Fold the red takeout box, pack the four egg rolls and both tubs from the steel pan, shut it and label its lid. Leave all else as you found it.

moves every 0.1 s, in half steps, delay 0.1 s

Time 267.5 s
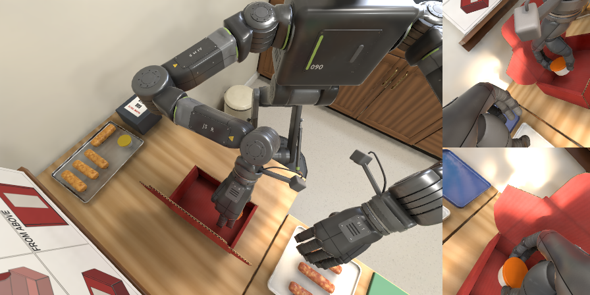C560 R509640278500600500441500419038t516519624i524571626m506572626r489543556l478542551e461598346 L551627261486599493590516540032t515477624i521430625m504429625r488429622l472427610e649596307

R506528499500498500500
R508558499
R506572501
R502566502
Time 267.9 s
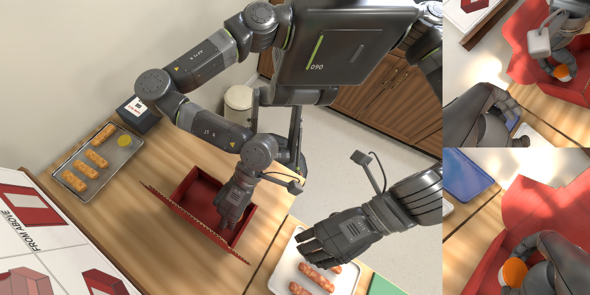C560 R510648277500600501442501419038t516519624i524571626m506572626r489543556l478542551e461600346 L551627261486599494590516540032t515477624i521430625m504429625r488429622l472427610e650596307

R499556504
R499546504
R501526504
hold
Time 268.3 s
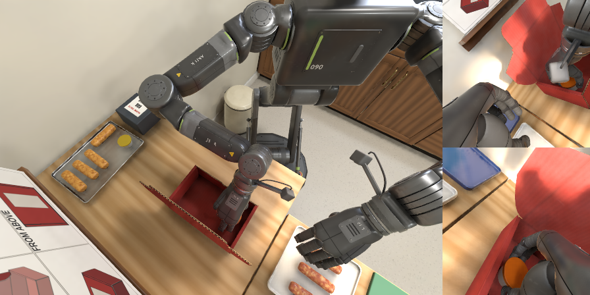C560 R510660277500600501442501419038t516519624i524571626m506572626r489543556l478542551e462605347 L551627261486599494590516540032t515477624i521430625m504429625r488429622l472427610e650596307

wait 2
R502500502
R502504502
R502504502
hold
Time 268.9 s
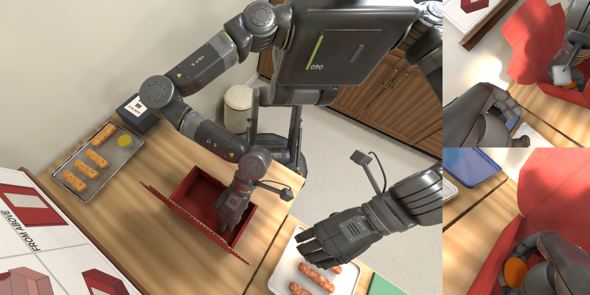C560 R510661277500600500442500419038t516519624i524571626m506572626r489543556l478542551e462606347 L551627261486599494590516540032t515477624i521430625m504429625r488429622l472427610e650596307

R502498502
hold
Rt501511498i499495499m499494498
Rt500504500i500498500m500498500
Rt500499500i500501500m500501500
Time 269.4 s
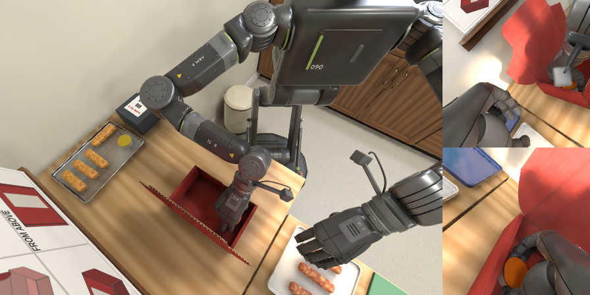C560 R510662277500600500442500419038t516519624i524571626m506572625r489543556l478542551e462606347 L551627261486599494590516540032t515477624i521430625m504429625r488429622l472427610e650596307

Rt500499500i500501500
Rt500499500i500502500m500502500
Rt500498500i500502500m500503500
Rt500495500i500507500m500506500r500499501l500499501
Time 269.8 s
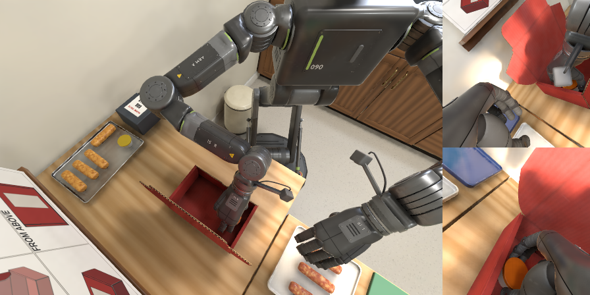C560 R510662277500600500442500419043t516516625i524573626m506574626r489543556l478542551e462606347 L551627261486599494590516540032t515477624i521430625m504429625r488429622l472427610e650596307

Rt500493500i500509500m500508500r501497503l500500503
Rt500495500i499507500r500498506l500499503
Rt500499500r500499504l501498506
Rr500500503
